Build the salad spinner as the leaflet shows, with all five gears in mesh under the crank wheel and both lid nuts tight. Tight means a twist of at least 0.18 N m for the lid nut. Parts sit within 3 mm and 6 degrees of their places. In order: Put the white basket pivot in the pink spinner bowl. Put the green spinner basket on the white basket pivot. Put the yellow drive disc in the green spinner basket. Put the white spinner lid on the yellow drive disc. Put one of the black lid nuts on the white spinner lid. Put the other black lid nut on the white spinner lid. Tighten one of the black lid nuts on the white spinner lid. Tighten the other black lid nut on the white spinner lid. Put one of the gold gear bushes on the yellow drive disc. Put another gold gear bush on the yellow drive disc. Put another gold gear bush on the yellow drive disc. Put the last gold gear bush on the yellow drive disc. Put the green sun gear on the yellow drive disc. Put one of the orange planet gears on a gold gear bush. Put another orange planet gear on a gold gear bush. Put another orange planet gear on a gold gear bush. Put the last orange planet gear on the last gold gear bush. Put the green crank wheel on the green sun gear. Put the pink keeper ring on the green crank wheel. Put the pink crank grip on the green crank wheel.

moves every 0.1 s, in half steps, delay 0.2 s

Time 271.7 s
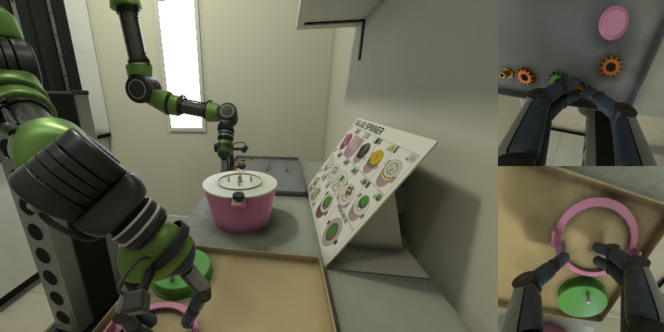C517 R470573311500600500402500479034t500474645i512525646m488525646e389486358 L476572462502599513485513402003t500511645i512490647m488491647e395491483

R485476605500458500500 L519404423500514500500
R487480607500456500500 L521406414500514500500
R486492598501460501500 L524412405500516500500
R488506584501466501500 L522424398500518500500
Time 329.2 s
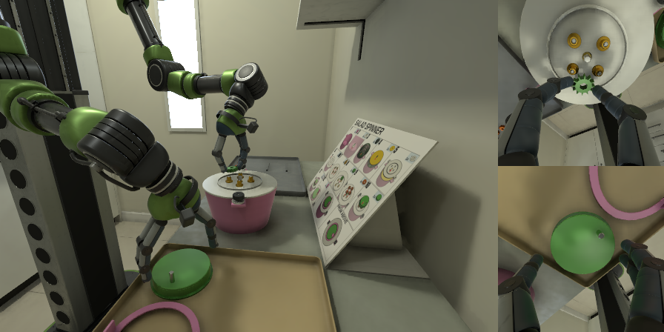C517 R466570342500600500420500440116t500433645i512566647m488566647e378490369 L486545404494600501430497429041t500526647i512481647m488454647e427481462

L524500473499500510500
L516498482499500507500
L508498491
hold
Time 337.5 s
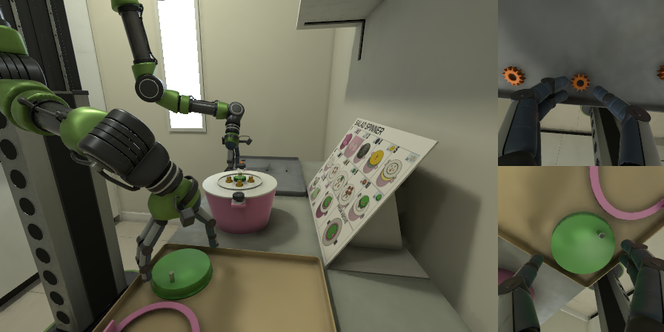C517 R466570342500600500420500440116t500433645i512566647m488566647e378490369 L480573488500600502485502401036t500527645i512474646m488474646e402491486

hold
L499504501
hold
hold
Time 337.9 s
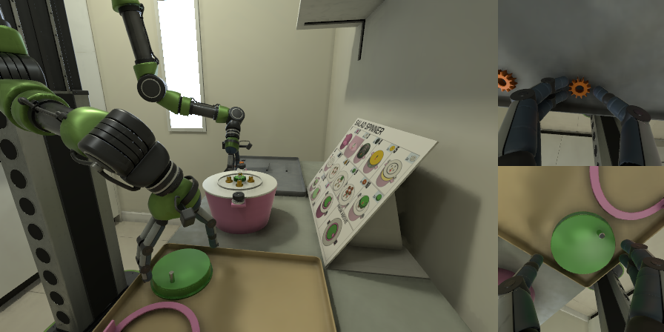C517 R466570342500600500420500440116t500433645i512566647m488566647e378490369 L480577488500600502485502401036t500527645i512474646m488474646e403491487

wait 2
L497500500499500499500t500496500i500504500m500503500
L497500500497500500500i500505500m500504500
Lt500496500
L499500501t500496500i500505500m500504500
Lt500496500i500505500m500504500
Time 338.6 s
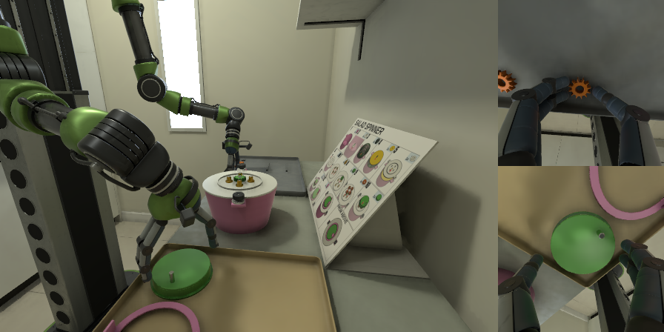C517 R466570342500600500420500440116t500433645i512566647m488566647e378490369 L480578488500600501485501401032t500525645i512476646m488475646e403491487

L499500501500502500500t500496500m500504500
Lt500501500i500500499m500504500
L497500500500500500500t500498499i500502499m500501500
Lt500495499i500504499m500502500
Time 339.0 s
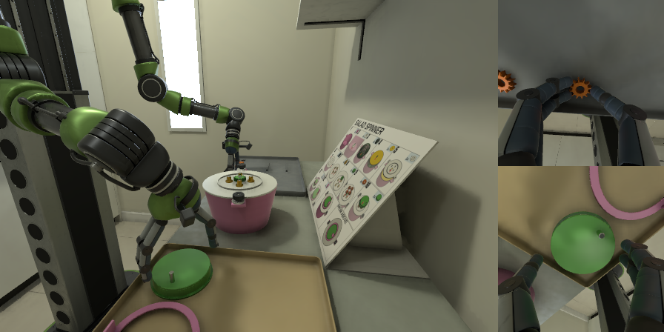C517 R466570342500600500420500440116t500433645i512566647m488566647e378490369 L480578488500600501485501401026t500522646i512480647m488479646e404490487

L499500499m500501499
Lt500495499m500502499
hold
L499496501
L499490501
L499482501
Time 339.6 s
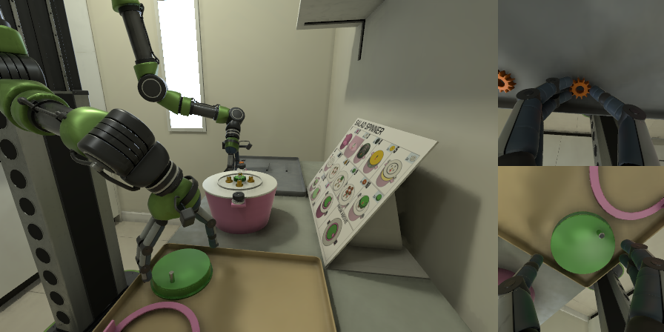C517 R466570342500600500420500440116t500433645i512566647m488566647e378490369 L479578488500600501485501401025t500522645i512480647m488479646e404490487

L497478500
L497478500
L497484500
L500490500
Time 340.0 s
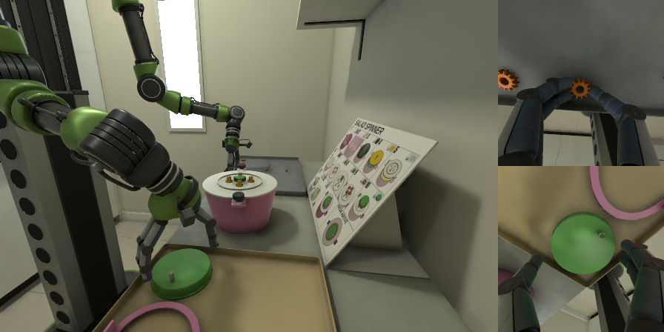C517 R466570342500600500420500440116t500433645i512566647m488566647e378490369 L480575488500600501485501401025t500521645i512480647m488479646e403491487

hold
hold
hold
hold
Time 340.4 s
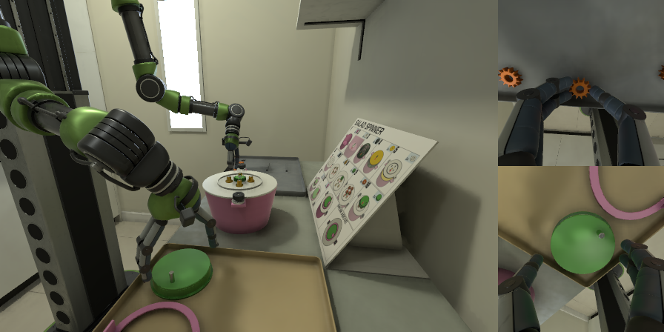C517 R466570342500600500420500440116t500433645i512566647m488566647e378490369 L480574488500600501485501401025t500521645i512480647m488479646e402491486

L497476500
L498454493
L500434465500496500500
L501428428501492499500
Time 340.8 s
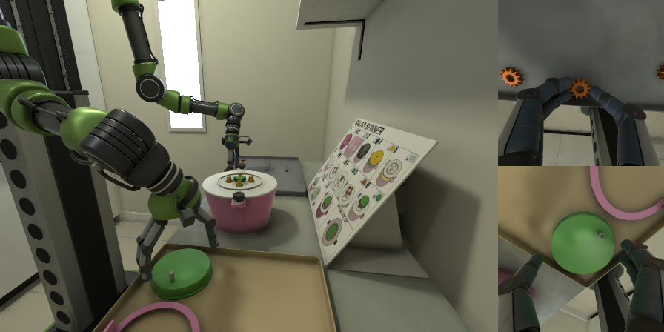C517 R466570342500600500420500440116t500433645i512566647m488566647e378490369 L480572488500600501485501401025t500521645i512480647m488479646e402491486

L502430397500490500500
L503432378499488499500
L504432371499486499500
L504432368499486499500
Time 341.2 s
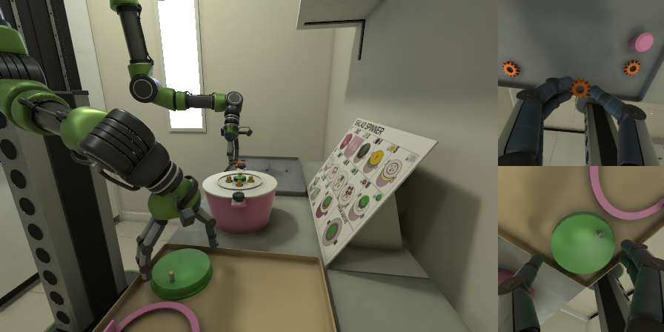C517 R466570342500600500420500440116t500433645i512566647m488566647e378490369 L480560476500600502489502401025t500521645i512480647m488479646e397491485

L504434368499486499500
L502436367499486499500
L504444365497486497500
L505454361497486497500
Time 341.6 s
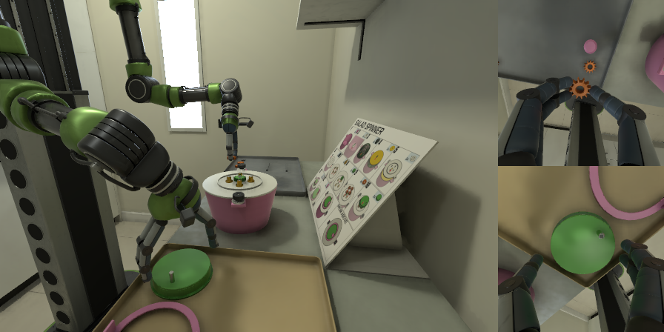C517 R466570342500600500420500440116t500433645i512566647m488566647e378490369 L481550454501600502497502400025t500521645i512480647m488479646e396491483

L506470357497486497500
L506484354499484499500
L504492353499484499500
L503496354499484499500
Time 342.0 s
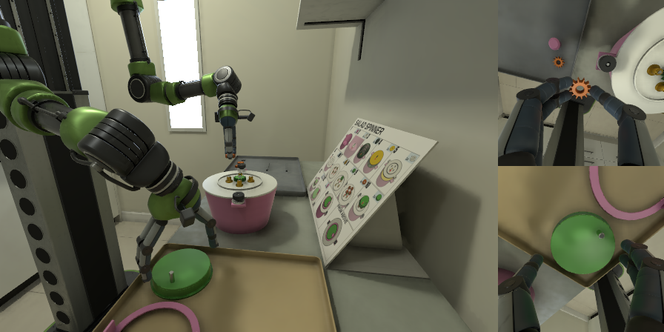C517 R466570342500600500420500440116t500433645i512566647m488566647e378490369 L483543431502600502505502400025t500521645i512480647m488479646e400491481

L505496358499486499500
L504498368499486499500
L502506399499490499500
L500514435
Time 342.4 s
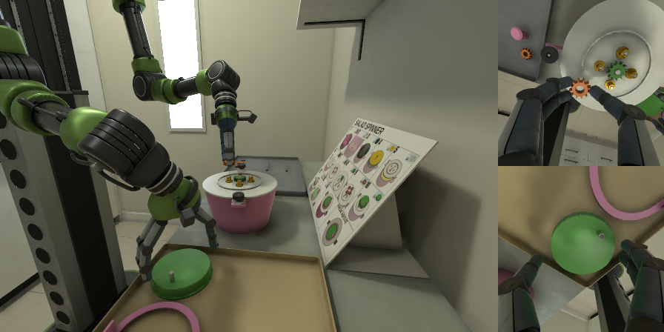C517 R466570342500600500420500440116t500433645i512566647m488566647e378490369 L484542407502600502514502401025t500521645i512480647m488479646e408489473

L499514469499496499500
L499508489
hold
hold
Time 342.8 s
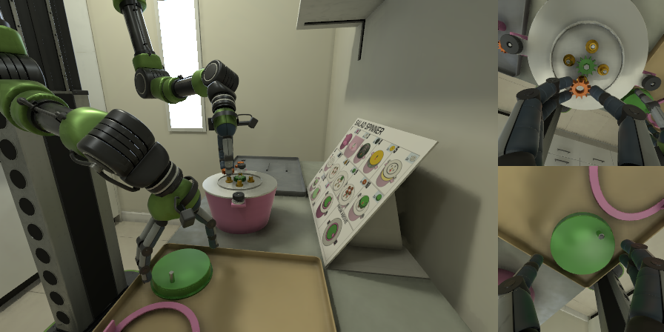C517 R466570341500600500420500440116t500433645i512566647m488566647e378490369 L484544396502600502518502402025t500521645i512480647m488479646e412487466

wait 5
L497498503
hold
hold
L499502501
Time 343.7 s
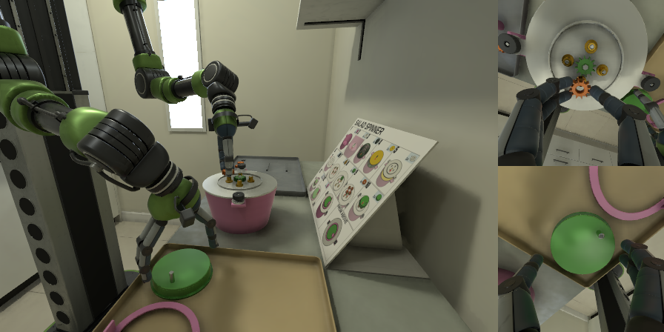C517 R466570342500600500420500440116t500433645i512566647m488566647e378490369 L484544395502600502519502402025t500521645i512480647m488479646e412487466

L499506501
L499510501499502499500
L499512501
L497512503
L497512503
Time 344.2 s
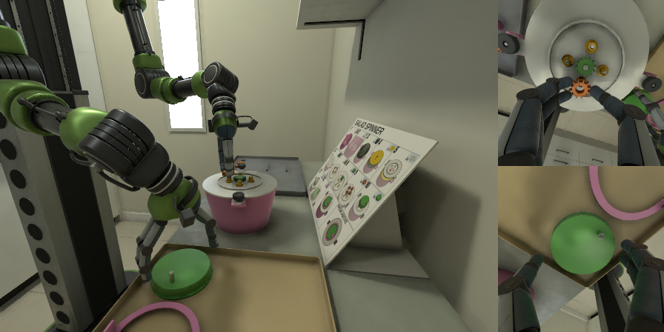C517 R466570342500600500420500440116t500433645i512566647m488566647e378490369 L484545395502600502518501402025t500521645i512480647m488479646e412487466

L497512503
L499512501
L499512501
L499510501
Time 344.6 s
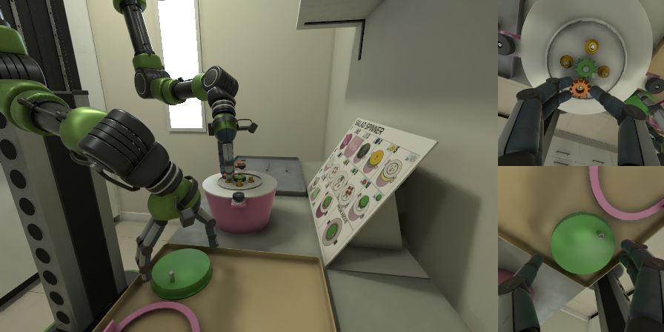C517 R466570342500600500420500440116t500433645i512566647m488566647e378490369 L484547396503600501518501402025t500522645i512480647m488479646e412487467

L499508501
hold
L497504503
hold
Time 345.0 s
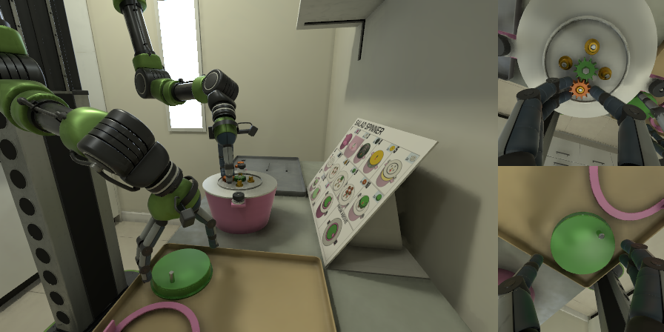C517 R466570342500600500420500440116t500433645i512566647m488566647e378490369 L484549395503600501518501402025t500521645i512480647m488479646e412487466

hold
L499498501
hold
hold
L499500501
L499498501
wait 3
L497502503t500497499
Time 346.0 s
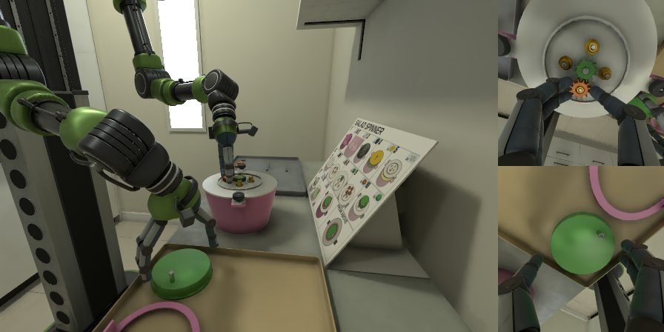C517 R466570342500600500420500440116t500433645i512566647m488566647e378490369 L484549395503600501518501402025t500521645i512480647m488479646e412487466

L497504503t500499500i500502500m500501500
Lt500501500i500499500m500499500
Lt500502500i500498500m500498500
Lt500503500i500496500m500496500
L499498501t500503500
L499480501m500498500
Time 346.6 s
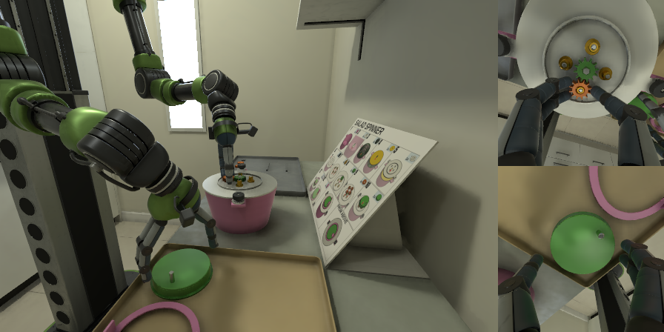C517 R466570342500600500420500440116t500433645i512566647m488566647e378490369 L484550396503600501518501402028t500523645i512478647m488478646e412487467

L497462506i500498500
L497458533500498500500
L496464567501496501500m500499500
L498476601500494503500
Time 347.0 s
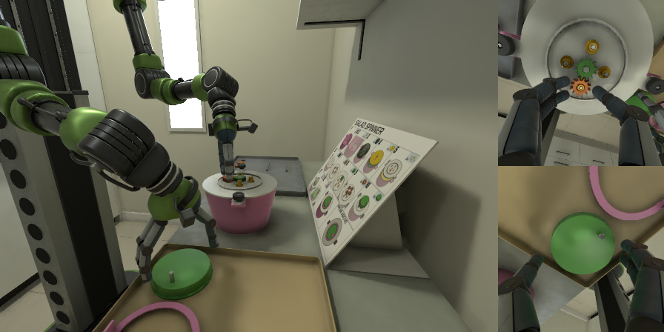C517 R466570341500600500420500440116t500433645i512566647m488566647e378490369 L484546396503600501518501402033t500526645i512475647m488476646e412487467

L497486619500492503500
L496494629500492503500
L496500632501492501500
L496504632501492501500
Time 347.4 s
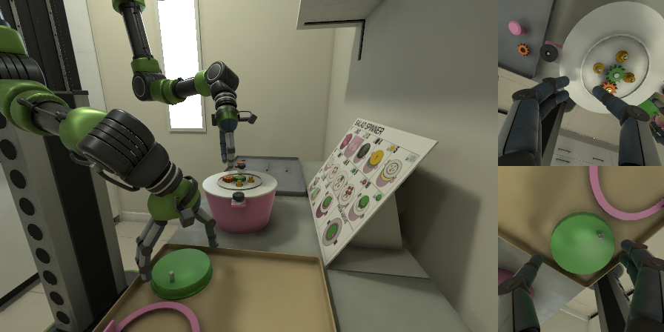C517 R466570342500600500420500440116t500433645i512566647m488566647e378490369 L484543412502600501521501402034t500526645i512475647m488475646e407489473

L496510629501492501500
L497534619503492503500
L498560606503492503500
L496586588501494501500
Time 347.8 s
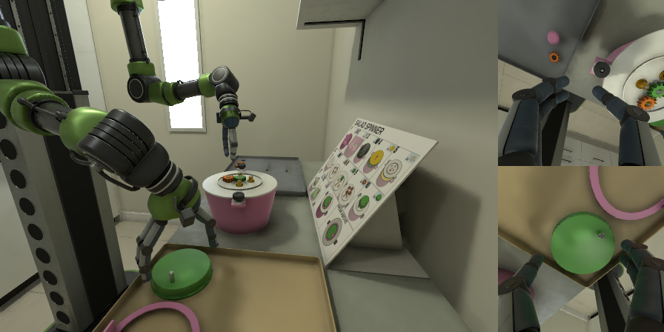C517 R466570342500600500420500440116t500433645i512566647m488566647e378490369 L483544433501600501526501403034t500526645i512475647m488475646e399491481

L496602570
L497602551500496500500
L496594537
L498574523
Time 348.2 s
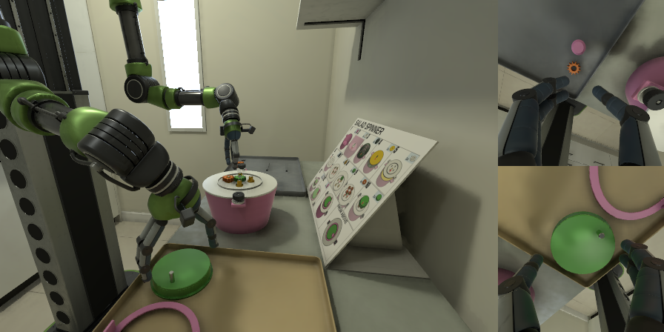C517 R466570342500600500420500440116t500433645i512566647m488566647e378490369 L483558448499600502529502404034t500526645i512475647m488475646e395491483

L498554511
L499532504501500499500
hold
hold
